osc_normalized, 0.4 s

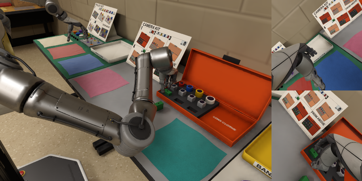R 710 -181 79, 0 -1 -100, 91 42 0, 40, tips 14 22 134, 26 79 135, 7 79 135, -11 43 71. L 494 485 179, 0 0 -100, -100 0 0, 104, tips 9 10 133, 25 -112 135, 6 -113 135, -11 -113 131. Base. Camera 174 -764 585, 44 71 -56, 85 -53 0

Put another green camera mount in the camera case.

[-0.100, -0.058, 0.001, 0.003, -0.002, 0.406, 0.22, 0.000, 0.000, 0.000, 0.000, 0.000, 0.000, 0.000, 0.000, 0.000, 0.000, 0.000, 0.000, 0.000, 0.000, 0.000, 0.000, 0.000, 0.000, -1.00, 0.000, 0.000, 0.000, 0.000, 0.000, 0.000, 0.000, 0.000, 0.000, 0.000, 0.000, 0.000, 0.000, 0.000, 0.000]
